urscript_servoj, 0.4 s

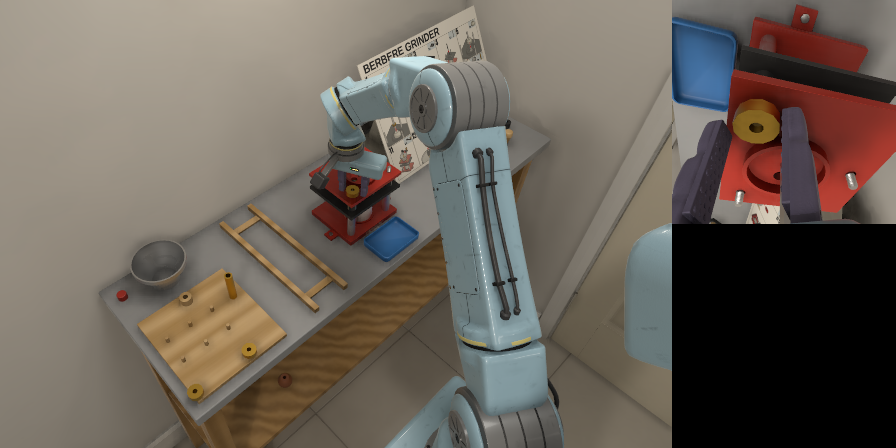R joints 33 40 14 90 -27 59 34, 575 -223 954, 0 0 -100, 90 44 0, 35. Torso joints 523. Base. Camera 19 331 1705, 49 -46 -74, -69 -73 0
servoj([0.5674, 0.6995, 0.2466, 1.5787, -0.4794, 1.0333, 0.5850])
rq_move(131)
set_torso([0.523])
set_base([0.000, 0.000, 0.0000])

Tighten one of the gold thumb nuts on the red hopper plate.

servoj([0.6221, 0.7042, 0.3311, 1.6052, -0.5475, 1.0230, 0.3045])
rq_move(255)
set_base([0.000, 0.000, 0.0003])
